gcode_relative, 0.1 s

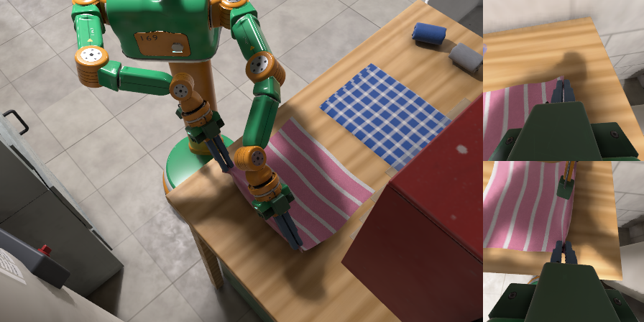R 407 178 953, 43 42 -80, 70 -71 0, 6. L 598 348 949, 55 47 -69, 65 -76 0, 2. Camera 919 276 1906, -48 -6 -87, -6 100 -3

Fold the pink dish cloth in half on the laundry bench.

T1 G91 G1 X2.1 Y-2.3 Z5.5 A0.3 B-0.3 C0.0 S0.0
T2 G91 G1 X1.9 Y-1.9 Z6.1 A0.3 B-0.6 C-0.7 S0.0
